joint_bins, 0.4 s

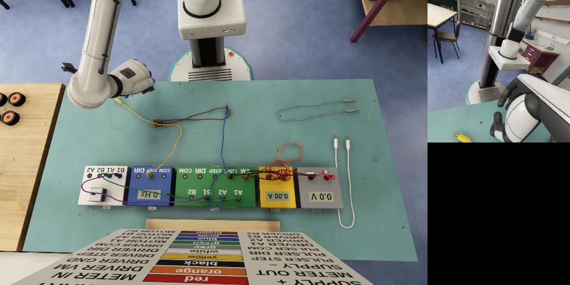R joints 27 41 78 -141 -126 65, 467 -278 68, -19 -22 -96, -75 66 -1, 4, tips 24 48 155, 25 86 157, 9 62 105, -14 57 94, -30 55 84. Torso joints 495. Base. Camera 954 18 774, -32 -2 -95, 7 100 -5

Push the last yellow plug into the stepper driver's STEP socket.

128 127 129 128 128 128 8 128 128 128 128 128 128 128 128 128 128 128 128 128 128 128 128 144 67 128
